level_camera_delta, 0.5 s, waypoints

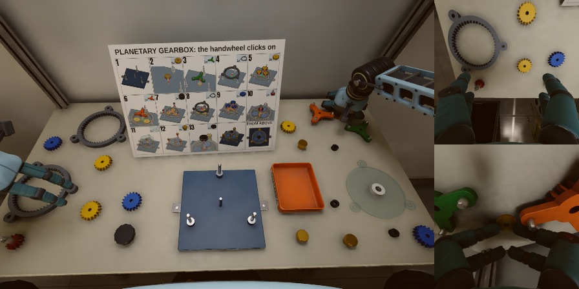R 421 536 507, 18 93 33, -88 0 48, 16, tips 19 -16 109, 19 16 109, -19 9 106, -19 -10 106. L -376 407 158, 0 100 0, 100 0 2, 112, tips 19 66 131, 19 -66 131, -19 -66 131, -19 66 131. Base. Head -1 56. Camera 541, 0 83 56, 100 0 0

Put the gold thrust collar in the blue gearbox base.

R502471497498503502518t500491500i500509500m500514503r500487503 L500500500r500500500 B500500500
